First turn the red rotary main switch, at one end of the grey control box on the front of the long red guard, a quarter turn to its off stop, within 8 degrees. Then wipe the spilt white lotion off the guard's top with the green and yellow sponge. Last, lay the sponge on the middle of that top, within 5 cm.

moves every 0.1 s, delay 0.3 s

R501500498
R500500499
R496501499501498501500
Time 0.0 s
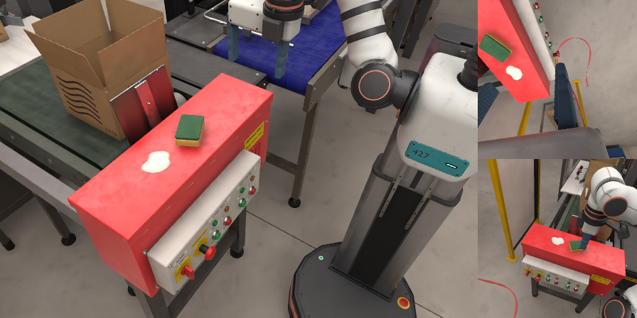C547 R518604402500600500583500445096e557569453

R488503499501494503500
R480506499502491504500
R472509499503488506500
R465512498504484508500
R460515496505481509500
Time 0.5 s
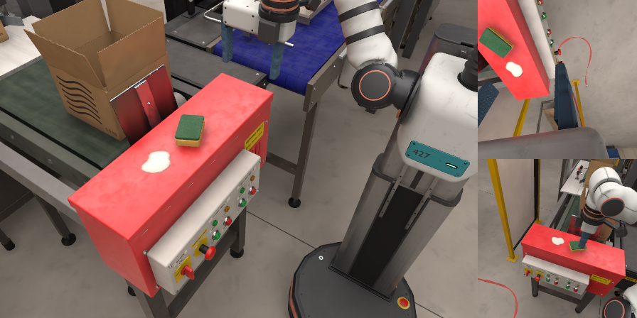C547 R513605402497600501588504452096e553571453

R456518494505479510500
R452521492506477511500
R450523489507475513500
R451526486508475514500
R453528484508475514500
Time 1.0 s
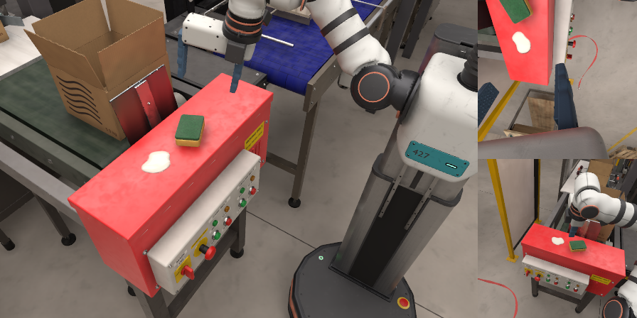C547 R490614400479598506597521488096e536582452

R456530483509475514500
R461531483510476514500
R467531482511477514500
R473531483512479514500
R480530485512482514500e492561485
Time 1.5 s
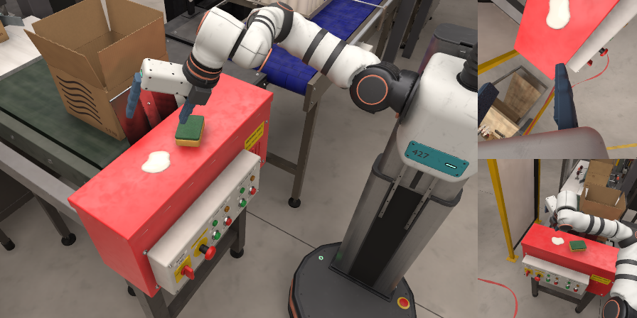C547 R467629394457590505586539533096e522600448

R485528488512484513500e497562483
R490527490512487511500e502552486
R495524494512490510500e507544487
R500520496511492508500e509539488
R502518497510493507500
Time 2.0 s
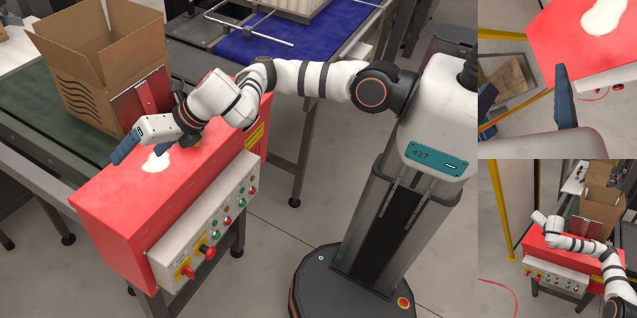C547 R454645386435576504557545569096e516630440

R503514499509495506500
R504510500507497504500
R504507500505498502500
R502504500503499501500
R501501499
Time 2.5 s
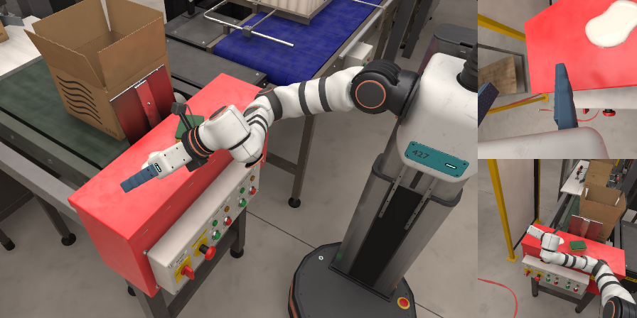C547 R454655385425566508541537583096e521649435

hold
hold
hold
hold
hold
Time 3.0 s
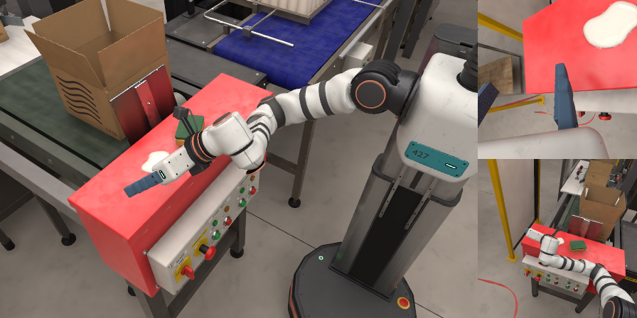C547 R455657385424564510540534585096e523653433

R502499499
hold
R502499499
hold
hold
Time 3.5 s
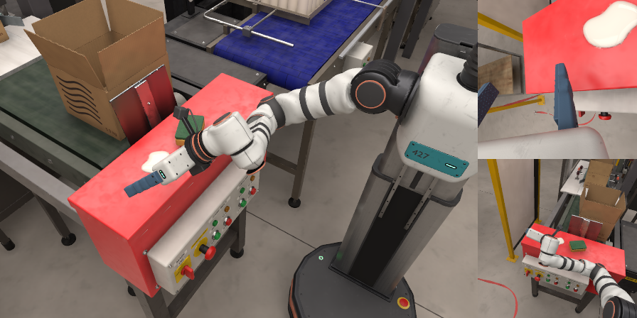C547 R455657385424564510540534585096e523653433

R500497495500500505480
R499496491500501509460
R500497490502504510500
R503500490504507510460
R508505490507511509460
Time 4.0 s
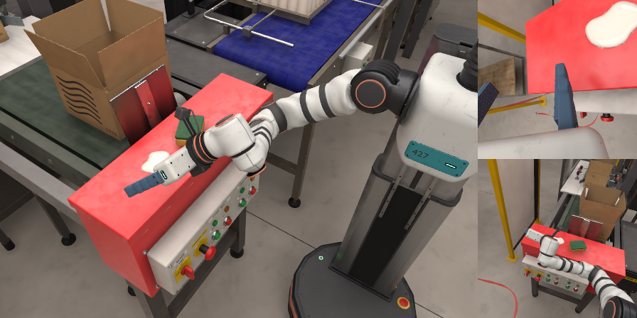C547 R455656384421561510538537585096e524656431

R513509489509513506481
R518514484512513504500
R522517480514513503500
R524519475515512502500
R524521471516510502500
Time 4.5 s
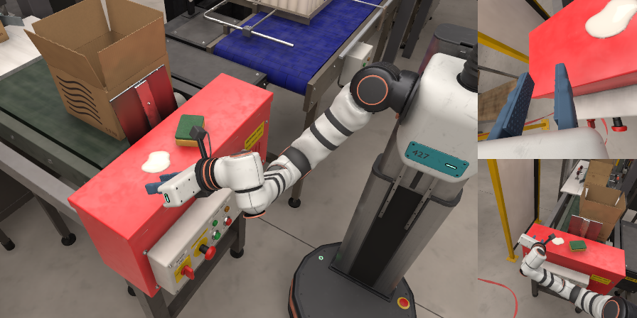C547 R459660377418546533550531581036e540673400

R525524469517507504500
R525526468516504505500
R525530469515501506500
R524534473514498507500
R523537479512496508500
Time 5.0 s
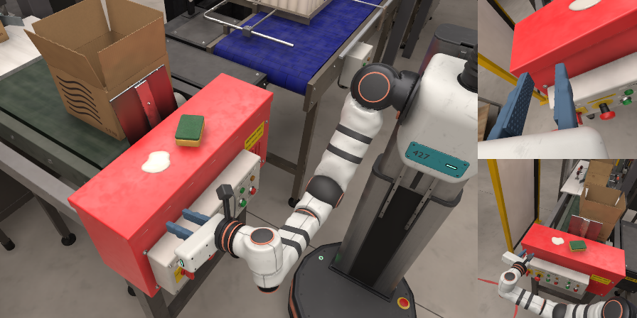C547 R471671363423529557562512577036e551672383

R522538486510495508500
R518532493508495506500
R513524498505496504500
R507514501502498501500
hold
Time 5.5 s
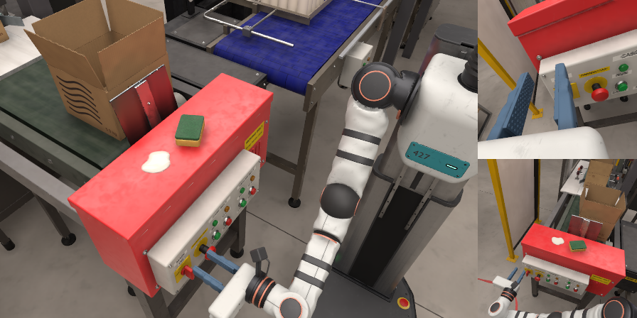C547 R484690350418504557557501582036e558669375

hold
hold
hold
hold
R500499501
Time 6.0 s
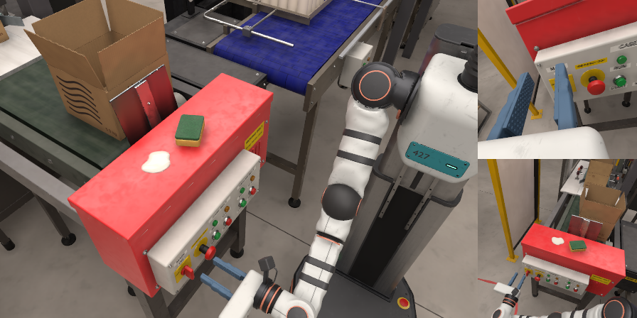C547 R486695350416500555555500584036e559669374

hold
hold
hold
R502500500
R502504500e500503499
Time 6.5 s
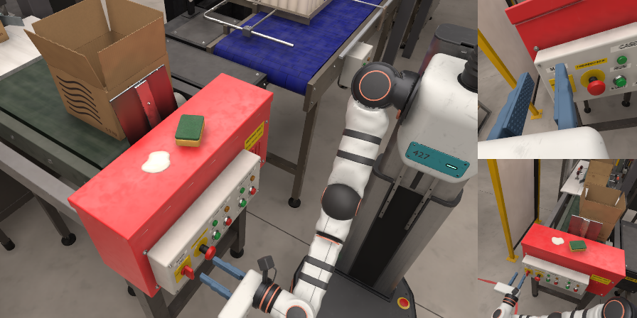C547 R486695350416501555555500584036e559669374

R501510500e499511500
R501517500e499517500
R501523500e497517497
R501523500e497516497
R501520500e499518499
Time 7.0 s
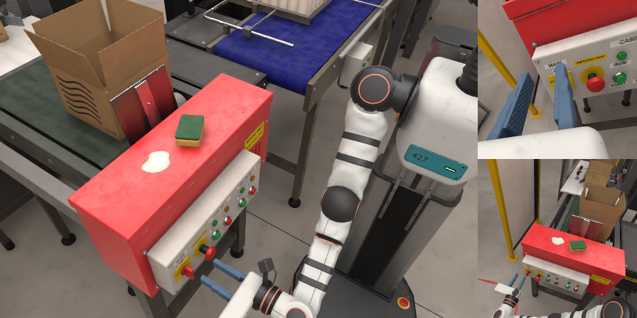C547 R486699350416501555555500584036e559671374

R501519500e499519499
R501518500e500520500
R501519500e500520500
R501519500e500521500
R501517500e501522502
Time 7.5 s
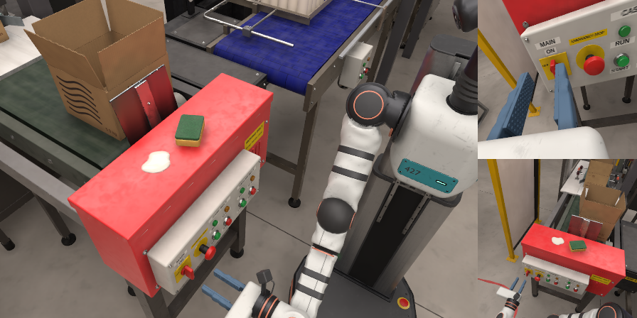C547 R486711350416500555555500584036e558681373

R501513500e503524504
Re502515503
hold
R502499501
hold
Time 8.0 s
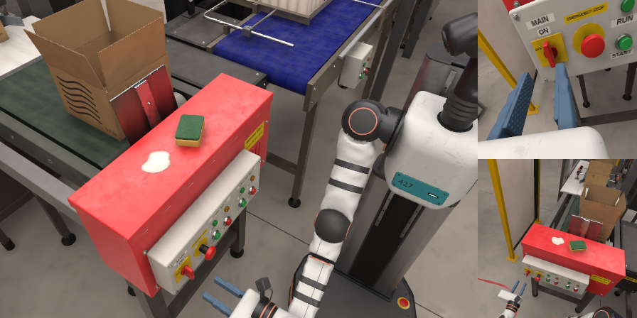C547 R486720350416501555555500584036e559693374

hold
R487501508500500501503
R474502516
R468502518
R470501516500500500487
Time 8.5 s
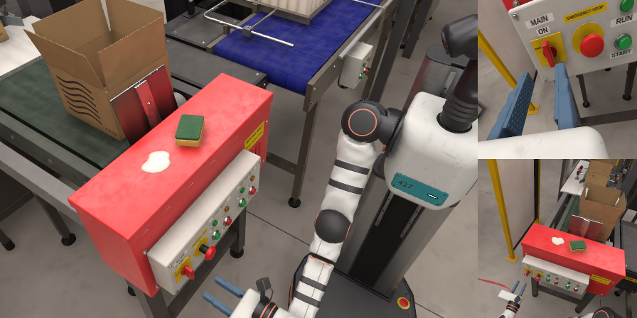C547 R483720351416500555555500584036e558694375

R479500509
R489500502
hold
R500499500
hold
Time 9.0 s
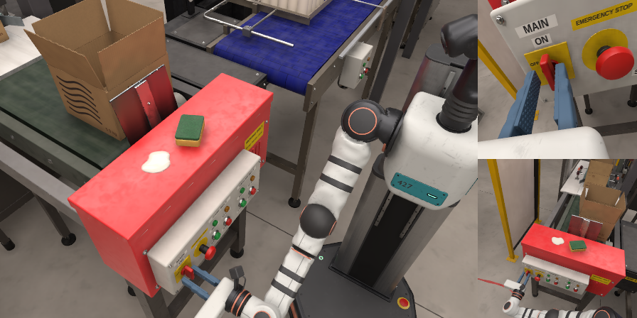C547 R470721358416500555555500584024e550692376

R501499500500500500476
hold
hold
hold
R502499501501500499500
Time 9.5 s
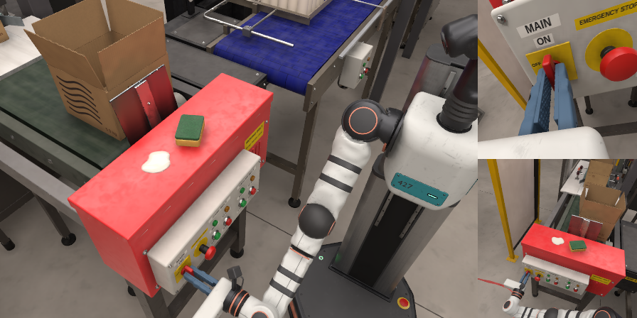C547 R469721357416500555555500584010e549690375

R502499501511500493500
R502498501522500486500
R502498500530500480500
R502498500535500477500
R502497500537500476500
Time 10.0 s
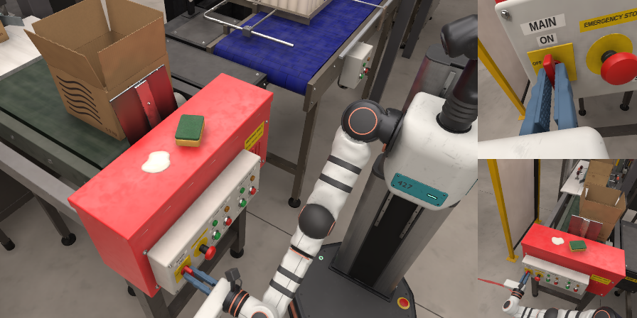C547 R469721357416500555554486583010e549691376

R502498500537500476500
R502498500537500476500
R502498500536500476500
R502498500534500478500
R502498500531500480500
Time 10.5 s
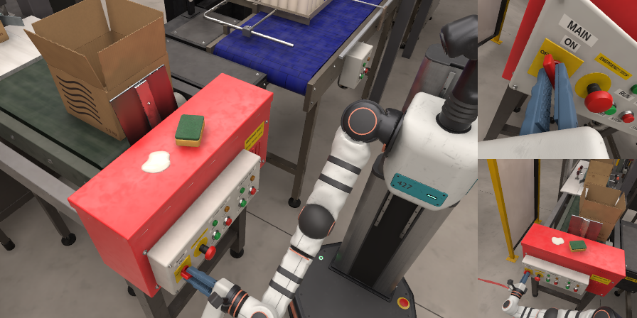C547 R469720357416500555532419550010e549691376

R502498500523500485500
R502498501513500492522
R502498501506500496500
hold
hold
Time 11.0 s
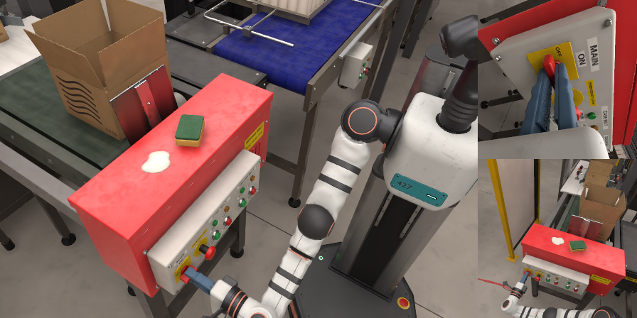C547 R468720356416500555499400498010e548689374

R503499499501500500504
R511497493
R520495488
R525496485
R523498486
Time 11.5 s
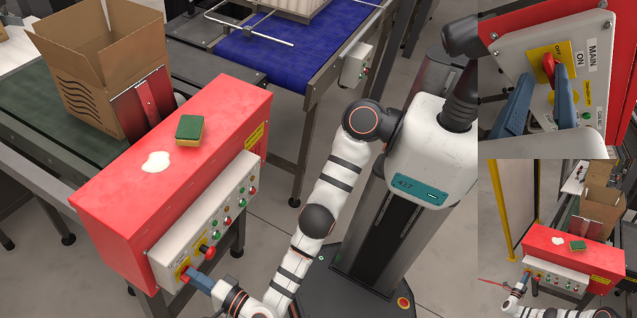C547 R469719356416500555497400495036e548689374

R514499491
hold
hold
hold
R490492492496496501500
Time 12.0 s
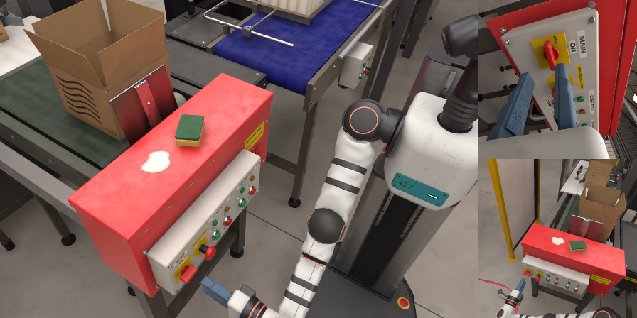C547 R479719349416500555497400495036e554689371

R478485482493491502500
R470480476491489503500
R466475472490487504500
R465472471490485504500
R466471472490484503500
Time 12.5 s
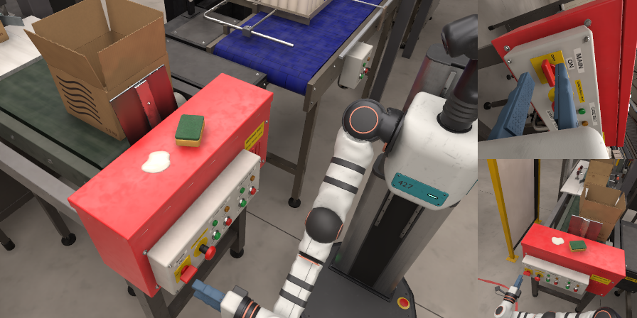C547 R470713343411502546500400504036e550687370

R467469473491484503500
R468468474491484504500
R469467475490484503500
R470467477491484502520
R471466480491484502500
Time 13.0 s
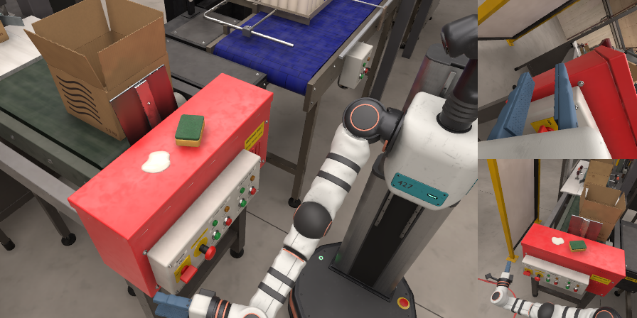C547 R453699330402502522503402521036e544682370

R473466482491483502540
R474466484492483502500
R476466487492483501521
R478467490492483500500
R479468493492483499500
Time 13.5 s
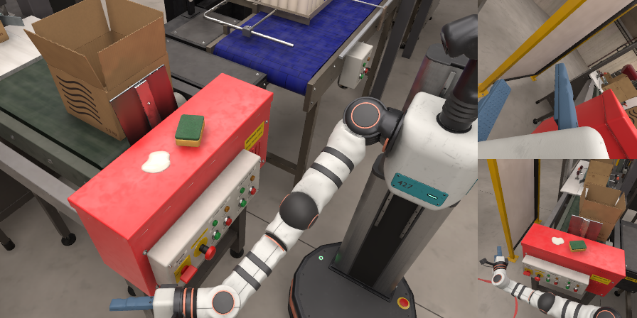C547 R435679318400499490497408540076e534674372

R481469498493483498500
R484470501493483497500
R486472505493483496500
R489473508493484497500
R495476507494487498500e484490521
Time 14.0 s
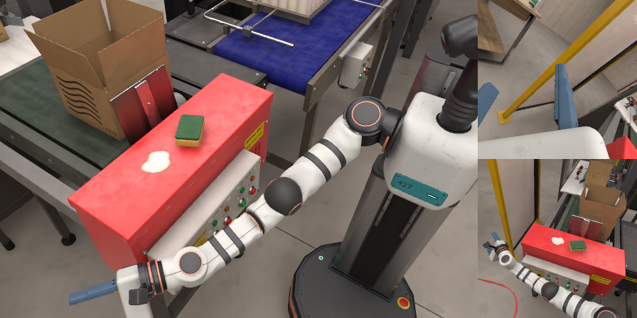C547 R424665314407498464483415549096e527669377

R497487508497491497500e487491521
R498495510499494496500
R500493508499494497500
R500490509498493496500
R500486516496490494500
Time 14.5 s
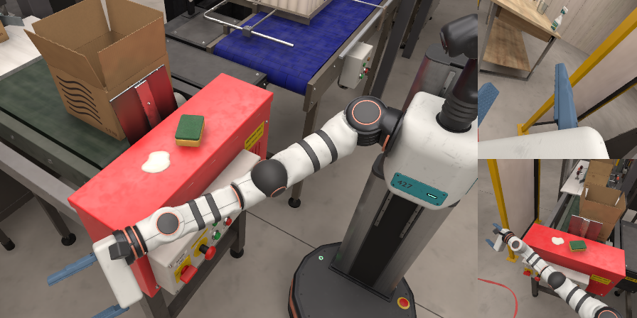C547 R419654319418500443464422551096e518663387

R502484522496487492500
R504484528496486490500
R506485530496486489500
R510487532497487489500
R512488534498488488500
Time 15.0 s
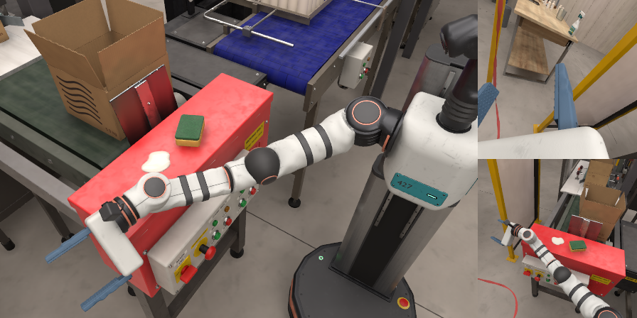C547 R418648326430505429447430548096e515661394

R515489537499488487500
R518490539499489486500
R521491540500490486500
R523491541501490486500
R526491542501490485500
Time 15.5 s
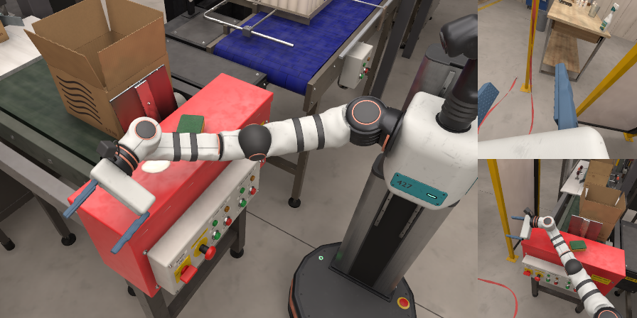C547 R424642345451516414422448534096e511656408

R528492542502491485500
R530492542503492485500
R532492542504493485500
R533492540505493486500
R532493537505494487500
